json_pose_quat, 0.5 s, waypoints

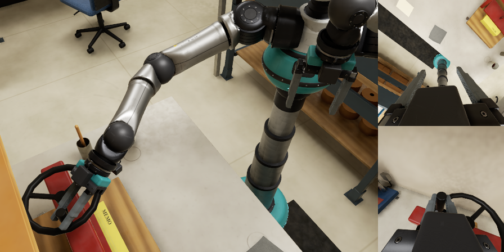R 633 -514 1278, 76 -41 -51, -48 -88 0, 22. L 339 -13 1471, 0 0 -100, 0 -100 0, 80. Camera 879 -161 1988, -63 -14 -77, -22 97 0
{"right": {"position": [0.633, -0.514, 1.278], "rotation": [0.123, 0.841, -0.215, 0.481], "gripper": 0.022}, "left": {"position": [0.339, -0.013, 1.471], "rotation": [0.000, 1.000, 0.000, 0.001], "gripper": 0.080}}

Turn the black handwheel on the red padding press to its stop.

{"right": {"position": [0.644, -0.595, 1.278], "rotation": [0.144, 0.830, -0.252, 0.476], "gripper": 0.019}, "left": {"position": [0.339, -0.014, 1.471], "rotation": [0.000, 1.000, 0.000, 0.000]}}
